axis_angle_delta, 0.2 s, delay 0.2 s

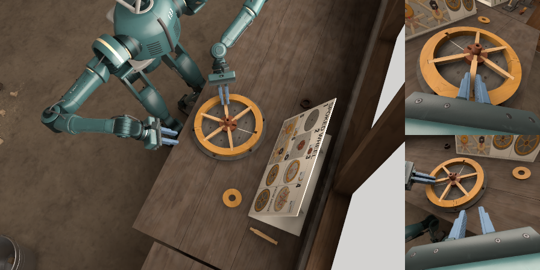R 447 -289 934, 45 54 -71, 77 -64 0, 28. L 457 -15 849, 61 -54 -58, -68 -74 -2, 11. Base. Camera 1000 -524 2081, -37 24 -90, 73 67 -12

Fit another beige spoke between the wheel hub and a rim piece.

right position: 0.0 0.0 0.0
left position: -0.1 0.0 -0.3; gripper: 0.0
base: 0.0 0.0 0.0
